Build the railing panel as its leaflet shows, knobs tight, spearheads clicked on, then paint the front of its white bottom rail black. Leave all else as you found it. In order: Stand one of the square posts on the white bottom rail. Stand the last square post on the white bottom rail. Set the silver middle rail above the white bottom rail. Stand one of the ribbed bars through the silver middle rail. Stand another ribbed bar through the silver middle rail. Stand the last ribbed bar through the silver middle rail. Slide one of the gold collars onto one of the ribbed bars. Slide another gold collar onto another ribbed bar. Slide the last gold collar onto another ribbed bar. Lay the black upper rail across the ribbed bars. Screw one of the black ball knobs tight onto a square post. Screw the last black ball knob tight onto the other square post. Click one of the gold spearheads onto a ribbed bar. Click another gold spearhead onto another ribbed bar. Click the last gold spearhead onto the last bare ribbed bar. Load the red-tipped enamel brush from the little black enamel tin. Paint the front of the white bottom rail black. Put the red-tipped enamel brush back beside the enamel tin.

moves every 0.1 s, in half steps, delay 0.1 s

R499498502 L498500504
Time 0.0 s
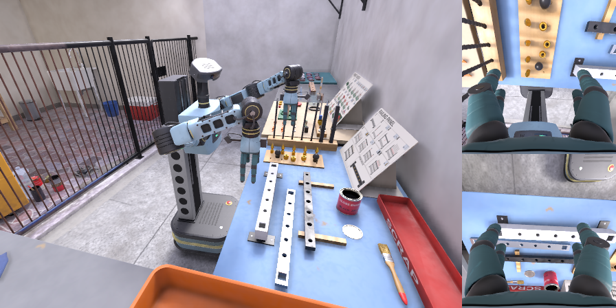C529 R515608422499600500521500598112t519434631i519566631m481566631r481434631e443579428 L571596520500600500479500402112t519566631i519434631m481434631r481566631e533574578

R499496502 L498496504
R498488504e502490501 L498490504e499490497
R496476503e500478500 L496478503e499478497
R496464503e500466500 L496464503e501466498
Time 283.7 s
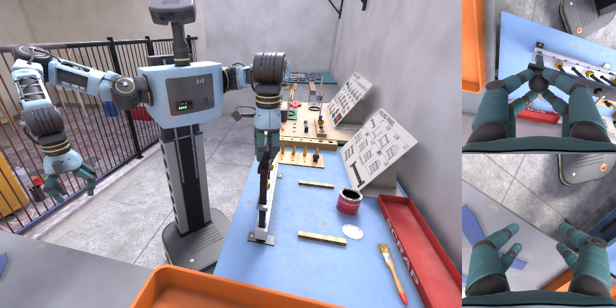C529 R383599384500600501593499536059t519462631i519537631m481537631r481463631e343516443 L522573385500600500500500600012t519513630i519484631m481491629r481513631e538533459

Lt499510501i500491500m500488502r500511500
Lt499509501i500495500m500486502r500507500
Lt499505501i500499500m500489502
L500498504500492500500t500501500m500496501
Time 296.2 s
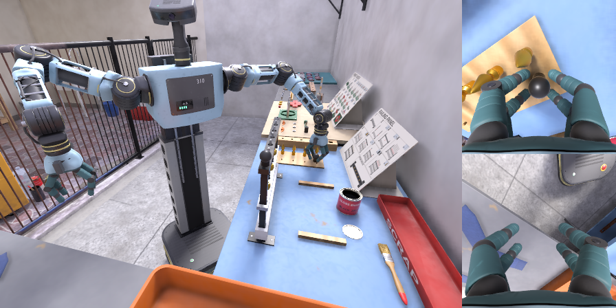C529 R383599384500600501593500536059t519462631i519537631m481537631r481463631e343517442 L608647508500600500570500429026t518521631i519479631m481479631r481521631e564547551

hold
Lt500495500i500504500m500505500r500495500
L497500501
Lt500494500i500504500m500505500
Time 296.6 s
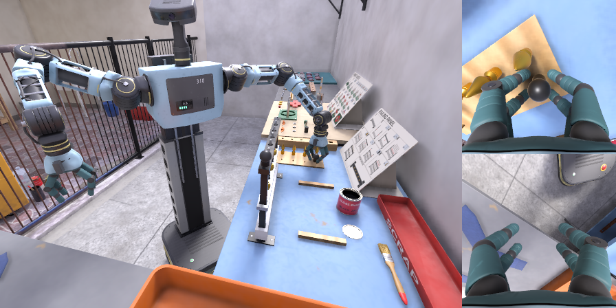C529 R383599384500600501593500536059t519462631i519537631m481537631r481463631e343517442 L609648508500600500570500429022t518519631i519481631m481481631r481520631e565547551

Lt500494500i500504500m500505500r500495500
L499500502t500495500i500504500m500505500r500495500
L499500502502500501500t500495500i500504500m500505500r500495500
Lt500497500i500504500m500504500r500499500
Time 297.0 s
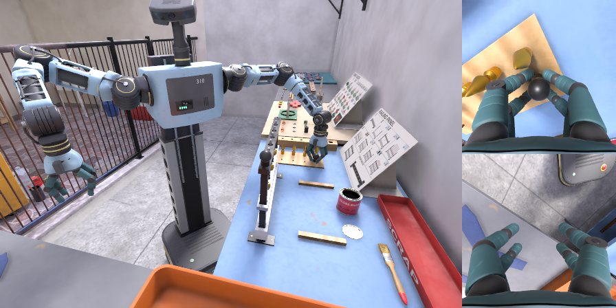C529 R383599384500600501593500536059t519462631i519537631m481537631r481463631e343517442 L608648508500600500570500429011t518512631i519485631m481486631r481517632e565547551

Lt500499500i500502500m500501500r500498499
Lt500495497i500507497m500507497r500489496
Lt500488494i500516492m500517492r500479491
L499500502t500484492i500522488m500523487r500472486
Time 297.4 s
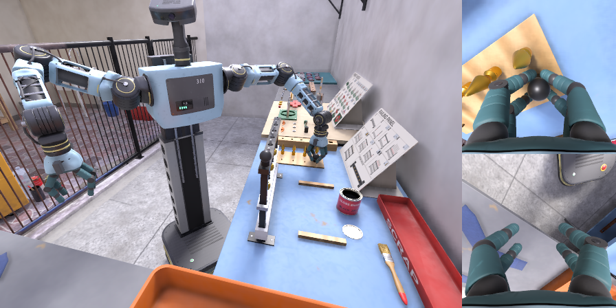C529 R383599384500600501593500536059t519462631i519537631m481537631r481463631e343517442 L609648508500600500570500429001t518508630i519490630m481492630r481517631e565547551

L498488504t500484492i500523487m500523486r500468483
L495474506t500486493i500519489m500516490r500471485
L494454508t500487493i500517490m500510494r500474486
L493440505t500488494i500515492m500508496r500478489
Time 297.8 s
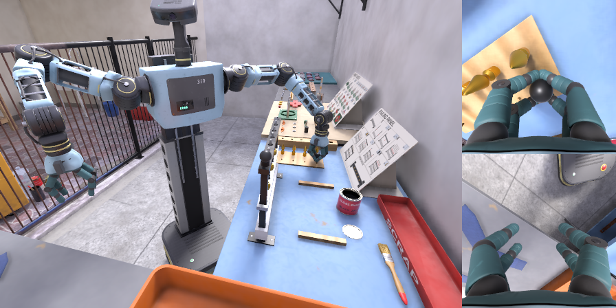C529 R383599384500600501593500536059t519462631i519537631m481537631r481463631e343516443 L609647507500600500570500429000t519506629i519495628m481503624r481511630e565547551

L497444501t500490496i500512494m500507497r500482491
L501454498t499491496i500511495m500506498r500484492
L501470498t499492497i500509496m500505499r500485493
L500482500t499493497i500508496m500503499r500488494
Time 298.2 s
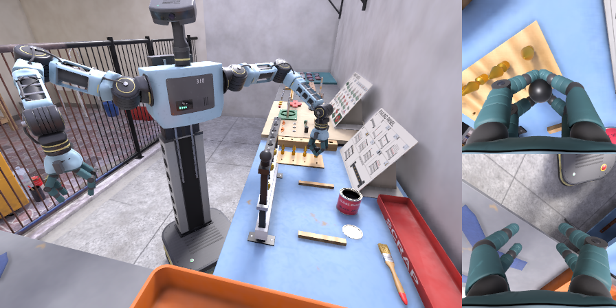C529 R383599384500600501593500536059t519462631i519537631m481537631r481463631e343517442 L608638508500600501570501429000t519506629i519494628m481500626r481510630e563544554

Lt500495498i500506498m500501500r500490496
Lt500496499i500503499m500500501r500493497
Lt500498500i500501500m500499501r500495498
Li500501500m500499501r500498499
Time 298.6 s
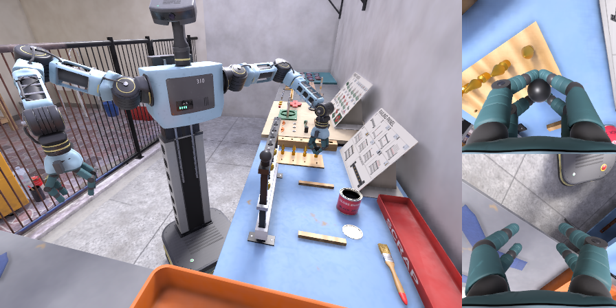C529 R383599384500600501593500536059t519462631i519537631m481537631r481463631e343517442 L609637508500600501570501429000t519506630i519494629m481496629r481509630e562543555

Lt500498500i500500501m500499501
Lt500499500i500499501r500499500
L497496501m500499501r500500501
L497480501
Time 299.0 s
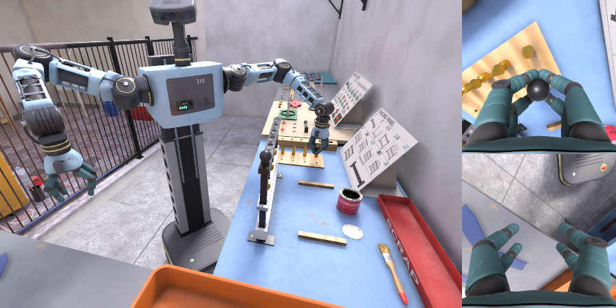C529 R383599384500600501593500536059t519462631i519537631m481537631r481463631e343517442 L609637508500600501570501429000t519506631i519492630m481494630r481509630e562543555

L496458500e489494519
L489428499500490500500e479488530
L481400498500478500500
L467372495500462500500r500501500
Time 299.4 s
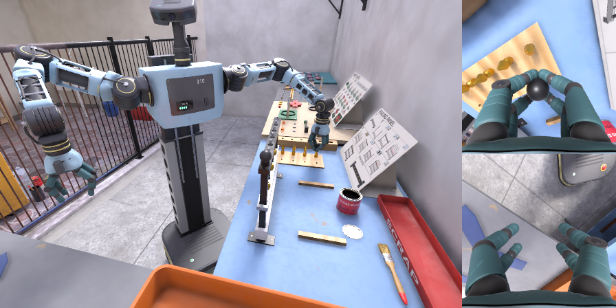C529 R383599384500600501593500536059t519462631i519537631m481537631r481463631e343517442 L608630508500600500572500430000t519506631i519492631m481493631r481509631e561542557

L454350494500450500500i500499500
L446336492500440500500
L444330491499436502500
L443330490499434502500e472488526
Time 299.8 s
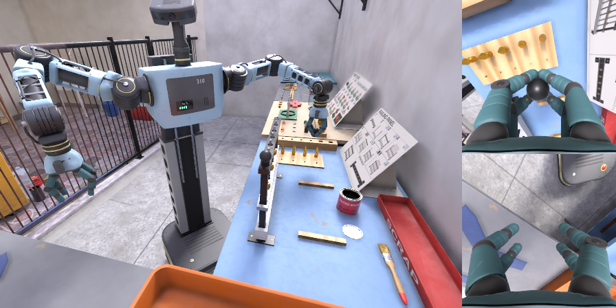C529 R383599384500600501593500536059t519462631i519537631m481537631r481463631e343517442 L601608506501600500587499451000t519506631i519491631m481493631r481510631e555538564

L442330492501434503500
L437334488501434503500
L428340483501432503500
L415364470501428503500
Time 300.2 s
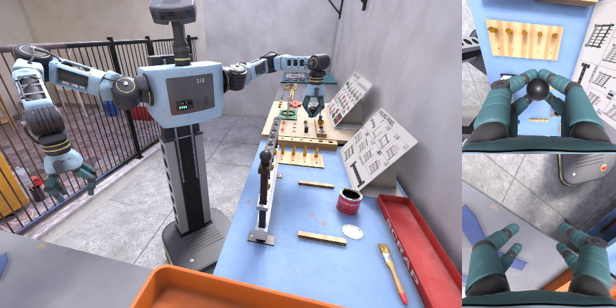C529 R383599384500600501593500536059t519462631i519537631m481537631r481463631e343516442 L593582504501600500599499485000t519506631i519490631m481493631r481510631e551536568

L399394456501428503500e511480485
L383436439501428503500e510466483
L369472426501430503500e517464475
L362500418499434502500e531484464
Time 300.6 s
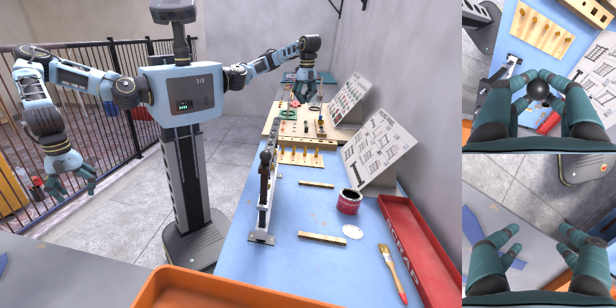C529 R383599384500600501593500536059t519462631i519537631m481537631r481463631e343516442 L577566498501600500597499523000t519506631i519490631m481493631r481510631e551533567

L361518416498438504500e552512443
L372526421498444504500e567540430
L387528430497450505500
L416530449498462504500
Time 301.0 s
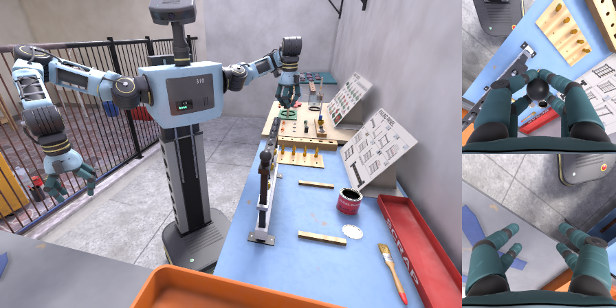C529 R383599384500600501593500536059t519462631i519537631m481537631r481463631e343517442 L557568485502600501585498553000t519506631i519490631m481493631r481510631e558533559

L441530465498474504500
L467522482
L482512491
hold
